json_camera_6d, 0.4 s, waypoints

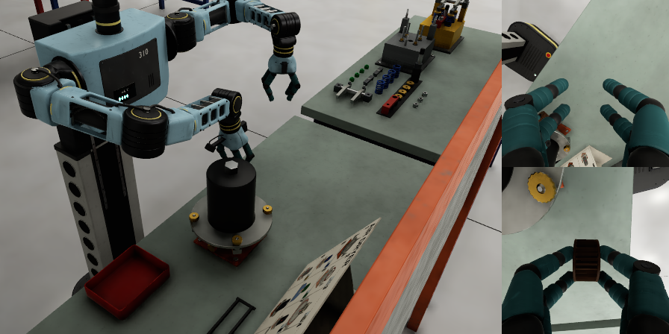R -41 -15 1367, 11 71 70, -68 -46 57, 24, tips 18 -19 131, 19 22 131, -19 21 131, -19 -20 131. L 91 -230 1448, -4 80 60, 99 -3 10, 40, tips 19 28 131, 19 -28 131, -19 -28 131, -19 28 131. Base. Camera 953, 3 -79 -61
{"right": {"position": [-0.041, -0.015, 1.367], "rotation": [-0.721, 0.540, -0.433, -0.684, -0.457, 0.569], "gripper": 0.024, "thumb": [0.018, -0.019, 0.131], "index": [0.019, 0.022, 0.131], "middle": [-0.019, 0.021, 0.131], "ring": [-0.019, -0.020, 0.131]}, "left": {"position": [0.091, -0.230, 1.448], "rotation": [-0.099, -0.601, 0.793, 0.994, -0.030, 0.101], "gripper": 0.040, "thumb": [0.019, 0.028, 0.131], "index": [0.019, -0.028, 0.131], "middle": [-0.019, -0.028, 0.131], "ring": [-0.019, 0.028, 0.131]}, "base": [0.000, 0.000, 0.000]}

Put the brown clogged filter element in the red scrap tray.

{"right": {"position": [-0.182, 0.019, 1.272], "rotation": [-0.881, 0.285, -0.377, -0.473, -0.547, 0.691], "gripper": 0.009, "thumb": [0.018, -0.005, 0.126], "index": [0.019, 0.000, 0.123], "middle": [-0.019, 0.001, 0.123], "ring": [-0.019, -0.001, 0.124]}, "left": {"position": [0.091, -0.230, 1.448], "rotation": [-0.098, -0.602, 0.793, 0.994, -0.031, 0.100], "gripper": 0.040, "thumb": [0.019, 0.028, 0.131], "index": [0.019, -0.028, 0.131], "middle": [-0.019, -0.028, 0.131], "ring": [-0.019, 0.028, 0.131]}, "base": [0.000, 0.000, 0.000]}
